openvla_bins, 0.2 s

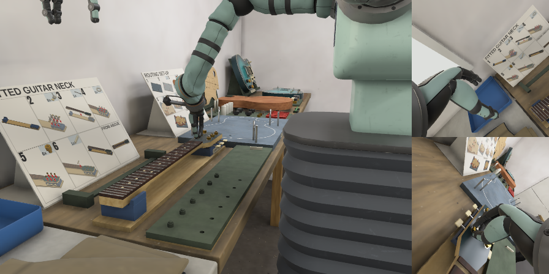R -31 -7 1164, 0 97 24, 28 -23 93, 2, tips 11 32 103, 20 48 105, 5 46 104. L -227 -208 598, 0 97 24, 94 8 -32, 70, tips 12 2 105, 18 -80 105, 3 -81 105. Base. Camera 329, 0 -97 -24

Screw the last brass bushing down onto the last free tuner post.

128 128 128 128 128 128 19 128 126 128 128 130 128 128 131 129 128 128 128 128 128 128 221 128 128 128 128 128 128 128 128 128 128 128 128
